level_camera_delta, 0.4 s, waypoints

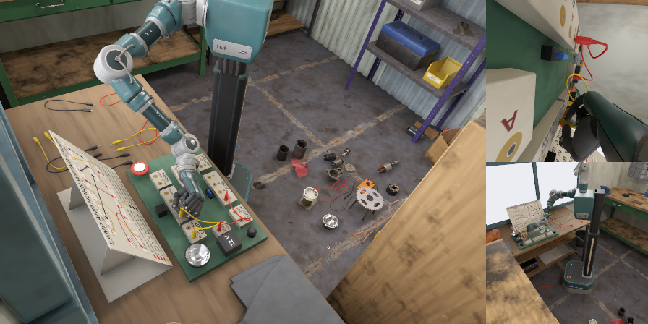R -63 957 612, -44 53 -73, 84 -4 -54, 0, tips 17 35 107, 19 55 108, 7 46 62, -10 43 55, -22 42 51. Base. Camera 1791, 10 74 67, 99 -14 0

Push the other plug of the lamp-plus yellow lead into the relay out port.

R499503499500500500499t505517490i502485490m500500500r500499500l500500500
